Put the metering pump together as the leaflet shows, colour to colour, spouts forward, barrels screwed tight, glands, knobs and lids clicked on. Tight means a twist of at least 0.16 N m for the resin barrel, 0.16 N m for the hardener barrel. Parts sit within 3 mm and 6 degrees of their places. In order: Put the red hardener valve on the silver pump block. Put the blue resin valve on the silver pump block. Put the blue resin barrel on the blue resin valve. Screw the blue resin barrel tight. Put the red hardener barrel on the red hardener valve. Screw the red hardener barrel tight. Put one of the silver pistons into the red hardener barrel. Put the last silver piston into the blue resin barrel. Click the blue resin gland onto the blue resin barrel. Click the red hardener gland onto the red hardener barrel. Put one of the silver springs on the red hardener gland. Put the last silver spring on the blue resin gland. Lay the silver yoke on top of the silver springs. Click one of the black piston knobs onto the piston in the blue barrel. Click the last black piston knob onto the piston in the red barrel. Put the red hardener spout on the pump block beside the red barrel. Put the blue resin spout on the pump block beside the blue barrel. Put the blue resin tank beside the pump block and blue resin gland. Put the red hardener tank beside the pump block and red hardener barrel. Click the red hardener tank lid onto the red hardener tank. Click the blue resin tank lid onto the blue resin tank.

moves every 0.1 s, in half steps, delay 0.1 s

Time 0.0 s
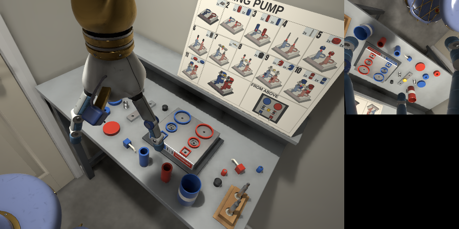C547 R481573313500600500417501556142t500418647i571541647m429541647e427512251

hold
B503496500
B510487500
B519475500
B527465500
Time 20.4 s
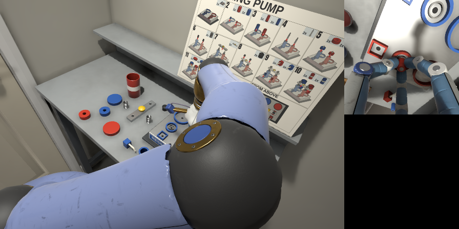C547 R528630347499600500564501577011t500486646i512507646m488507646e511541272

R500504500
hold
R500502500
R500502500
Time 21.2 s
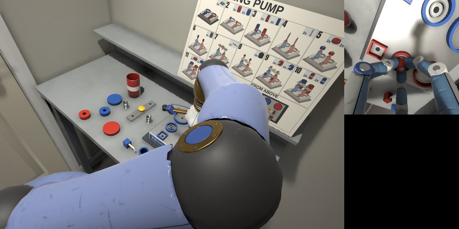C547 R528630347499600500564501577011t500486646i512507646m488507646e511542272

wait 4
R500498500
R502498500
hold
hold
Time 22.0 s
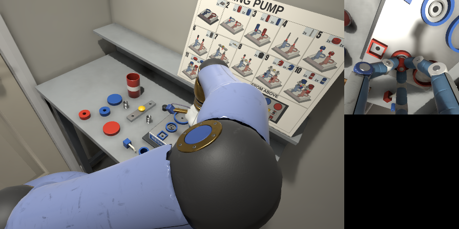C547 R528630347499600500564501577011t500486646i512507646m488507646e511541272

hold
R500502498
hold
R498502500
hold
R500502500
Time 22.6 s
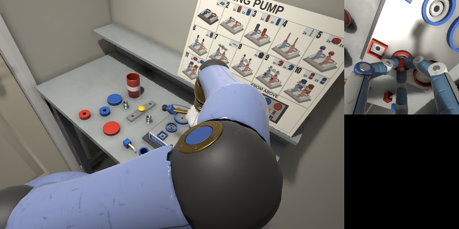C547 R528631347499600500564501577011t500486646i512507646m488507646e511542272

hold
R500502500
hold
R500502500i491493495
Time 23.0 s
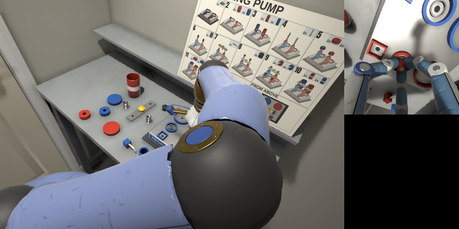C547 R528631347499600500564501577011t500486646i512507646m488507646e512542272

hold
R500502500
R500504500
R500500500
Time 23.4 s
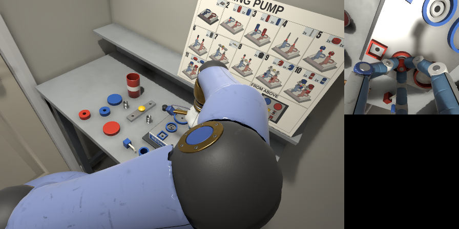C547 R528631347499600500564501577011t500486646i512507646m489507646e512542272

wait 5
Rt500506497i492494495m508495496
Rt500503499i496498498m503498498
Rt500499500i501500500m499500500
Ri501501500m499501500
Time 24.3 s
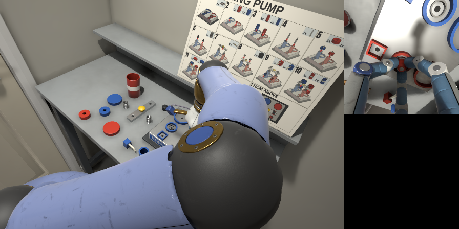C547 R528631347499600500564501577012t500486646i512507646m488507646e512542272

R500500500t500498500i502501500m499501500
Rt500497500i502501500m498501500
Rt500494500i505502500m496502500
Rt500490501i508504500m492504500
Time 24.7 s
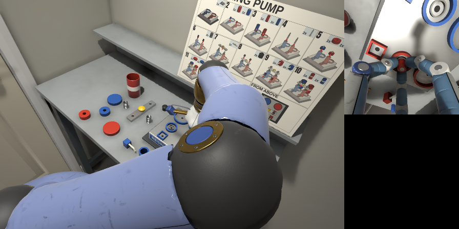C547 R528631347499600500564501577015t500485645i514508646m487508646e512542272

Rt500489501i509505500m491505500
Rt500491501i508505501m491505501
Rt500499500i506504501
Rt500502500i501501501m498501501
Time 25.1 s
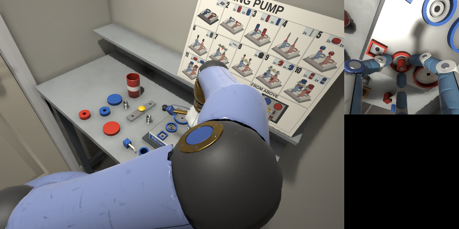C547 R528631347499600500564501577036t500473646i522512646m478513646e512542272

Ri498499500m502499500
Rt500502500i497498500
hold
R500498500
R500494500
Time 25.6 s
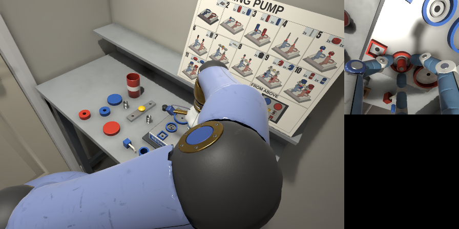C547 R528631347499600500564501577032t500476646i521512646m479512646e512542272

R500488500
R502478500
R506468499
R523464493
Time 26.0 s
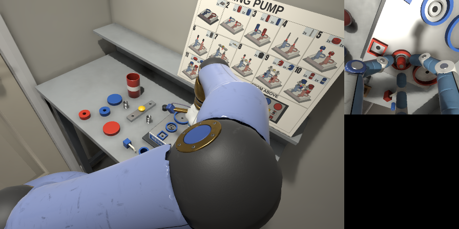C547 R528629347499600500564501577032t500477646i521512646m479512646e511541272

R542468486
R559482480
R572496478
R580504477
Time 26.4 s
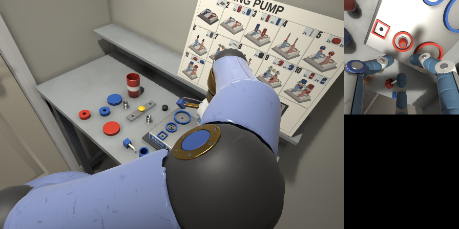C547 R537622344499600500564501577032t500477646i521512646m479512646e511541270

R580506475
R580506475
R580506477
R580508477
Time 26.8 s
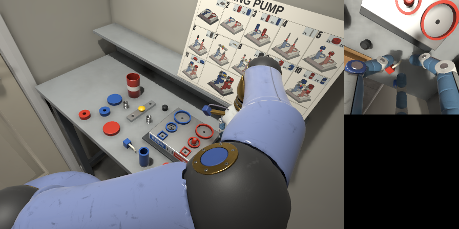C547 R554623339499600500564501577032t500477646i520512646m479512646e515547270

R580508477
R578510475
R575516472
R564528475
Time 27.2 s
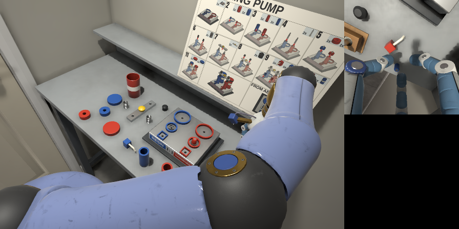C547 R571625334498600500564501577032t500477646i520512646m479512646e519555273

R552538477
R534542485
R515542492
R505532497
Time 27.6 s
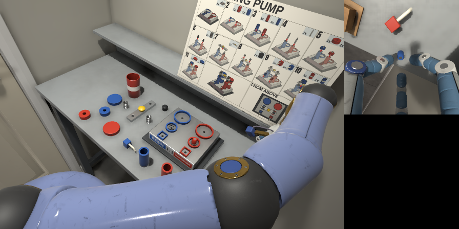C547 R582632330498600500564501577032t500477646i520512646m479512646e523563275

R502520498
R500508500
hold
hold
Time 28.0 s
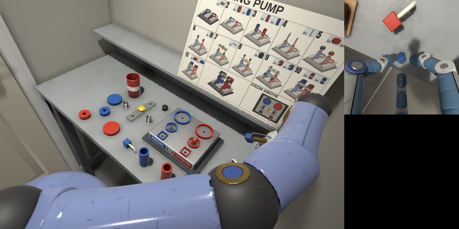C547 R583637329499600500564501577032t500477646i520512646m479512646e523565275

R500506502
R500512502
R500516500
R500516500
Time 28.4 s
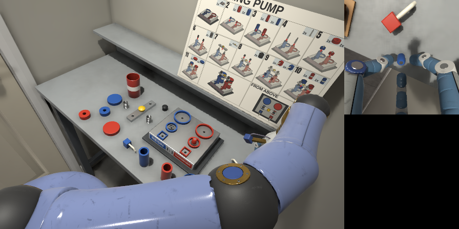C547 R583639329499600500564501577032t500477646i520512646m479512646e524566275

R500516500
R498514500
R500510500
R500506500
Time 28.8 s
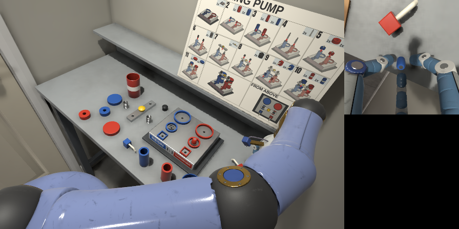C547 R583642329499600500564501577032t500477646i520512646m479512646e524567275

R500504500
hold
hold
hold
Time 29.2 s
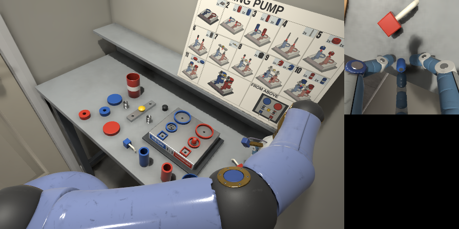C547 R583643329499600500564501577032t500477646i520512646m479512646e524568275

Rt500504500i496498500m504498500
hold
Rt500504500i496498500
Rt500504500i496498500m504498500
Rt500504500i496498500m504498500
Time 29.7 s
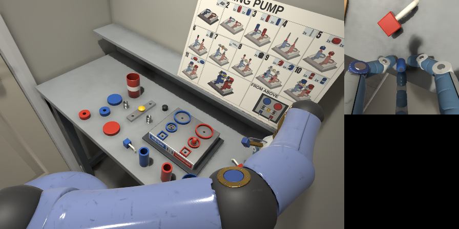C547 R583643329499600500564501577023t500481646i517510646m483510646e524568275

Rt500504500i496498500
Rt500504500i496497500m504498500
Rt500504500i496497500m504498500
Rt500504500i496497500m504498500
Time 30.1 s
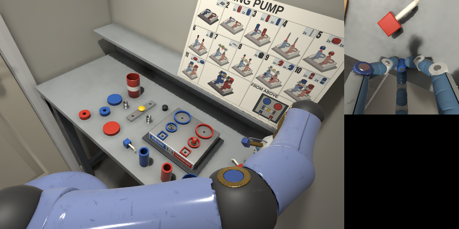C547 R583643329499600500564501577014t500486647i513507647m487508647e524568275

Rt500502499i497498498m502498498
Rt500505497i493496495m506496496
Rt500508495i489494493m510494493
Rm511494494
hold
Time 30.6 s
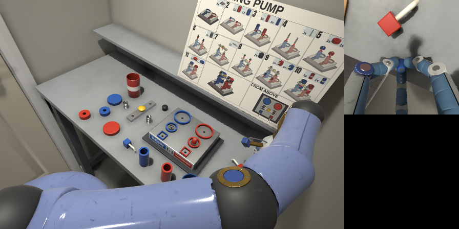C547 R583643329499600500564501577012t500487646i511506646m487507646e524568275

hold
R500492500
R500484500
R500474500
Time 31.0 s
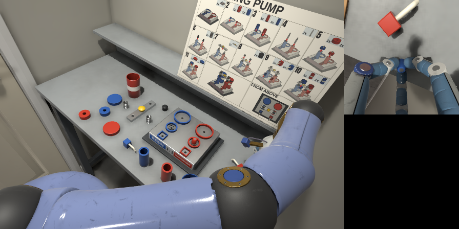C547 R583643329499600500564501577011t500487646i511506646m487507646e524568275

R500462500
R494448503
R485440508
R465442517
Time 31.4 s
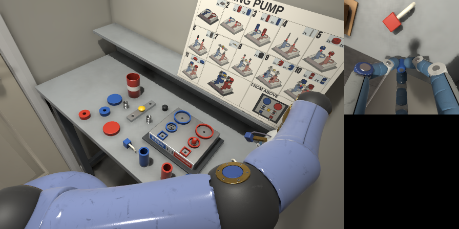C547 R583635330500600500564500577011t500487646i511506646m487507646e523564275

R450452525
R437468533
R428480538
R428486538
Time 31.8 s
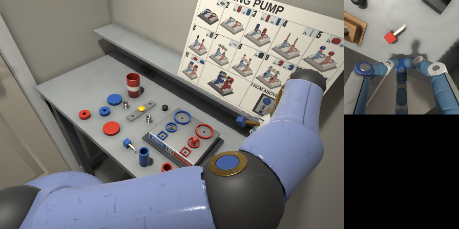C547 R573625334500600500564500577011t500487646i511506646m487507646e520555273

R428486536
R426486538
R426488538
R424490538
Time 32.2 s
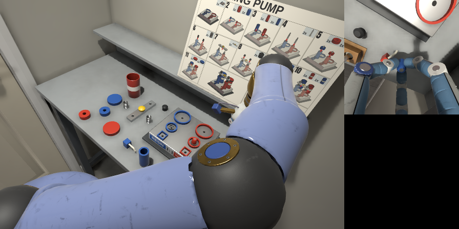C547 R557622342500600499564500577011t500487646i511506646m487507646e516548273

R424494536
R425496534
R425498534
R421500533
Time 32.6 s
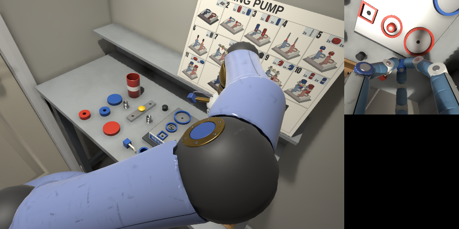C547 R540620350500600499564500577011t500487646i511506646m487507646e512543275

R421500531
R421500533
R425502534
R431508531
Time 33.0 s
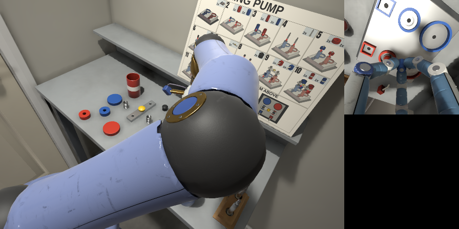C547 R523620357500600499564501577011t500487646i511506646m487507646e509539279

R440514524
R462524515
R481532507
R494528503
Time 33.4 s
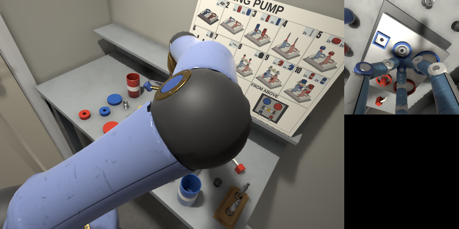C547 R511624362500600499564501577011t500487646i511506646m487507646e507537285

R498518500
R500508500
hold
R500500500
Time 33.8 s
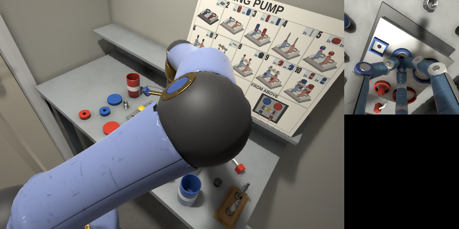C547 R510628362499600499564501577011t500487646i511506646m487507646e508539286

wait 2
R498502500
R496506499
R496506499
R498506500
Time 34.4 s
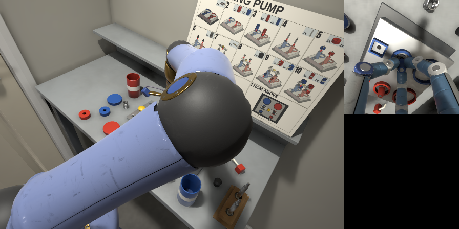C547 R510629362499600500564501577011t500487646i511506646m487507646e508539286

R500504500
R500502500
R500502500
R500502500
